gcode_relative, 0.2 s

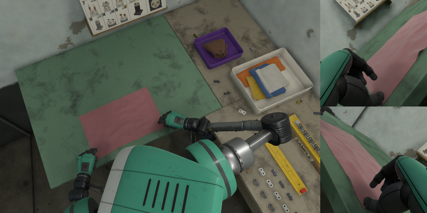R 349 -200 844, 39 37 -84, 61 59 54, 9, tips 14 30 124, 15 64 126, 7 44 74, -10 40 66, -21 39 60. L 354 158 845, 46 -26 -85, -73 42 -53, 12, tips 15 -28 124, 15 -67 126, 6 -43 74, -10 -40 66, -21 -39 60. Base. Camera -14 -11 2042, 35 -17 -92, -44 -90 0

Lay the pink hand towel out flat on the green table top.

T1 G91 G1 X-0.6 Y-0.3 Z0.0 A0.0 B0.0 C0.0 S13.7
T2 G91 G1 X-1.0 Y0.2 Z0.1 A0.0 B0.0 C0.0 S17.0
T2 M100 (thumb) 0.7 1.2 -0.3
